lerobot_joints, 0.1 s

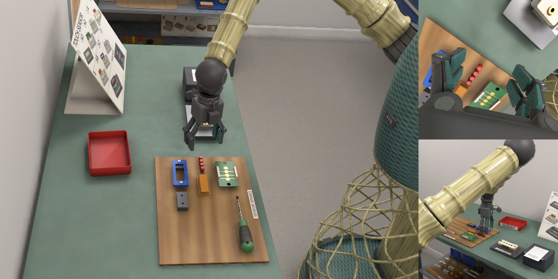R joints 125 23 41 103 -60 -54 -50, 736 -89 76, 0 0 -100, -96 -27 0, 83. Torso joints 627. Base. Camera 1035 1085 1066, -20 -75 -63, -98 18 10
{"j1.pos": 125.2, "j2.pos": 23.0, "j3.pos": 40.5, "j4.pos": 103.2, "j5.pos": -59.8, "j6.pos": -54.1, "j7.pos": -49.9, "grip.pos": 74, "t1.pos": 626.7, "forward.pos": 0.0, "left.pos": 0.0, "turn_left.pos": 0.0}

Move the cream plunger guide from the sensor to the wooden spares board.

{"j1.pos": 125.2, "j2.pos": 30.6, "j3.pos": 41.6, "j4.pos": 106.5, "j5.pos": -64.8, "j6.pos": -57.2, "j7.pos": -73.3, "grip.pos": 100, "t1.pos": 626.5, "forward.pos": 0.0, "left.pos": 0.0, "turn_left.pos": 0.0}
